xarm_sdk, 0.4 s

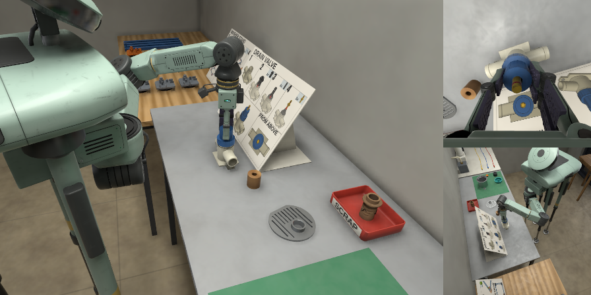R 578 28 112, 0 0 -100, 62 79 0, 40. Base. Camera 58 -619 611, 51 65 -56, 80 -60 2
arm.set_servo_cartesian([578.1, 28.1, 111.7, 180.0, -0.1, 142.0])
arm.set_gripper_position(284)
base.move(0.0, 0.0, 0.0)

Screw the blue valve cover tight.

arm.set_servo_cartesian([578.3, 28.0, 111.9, 180.0, -0.1, 142.0])
arm.set_gripper_position(377)
base.move(0.0, 0.2, 0.0)
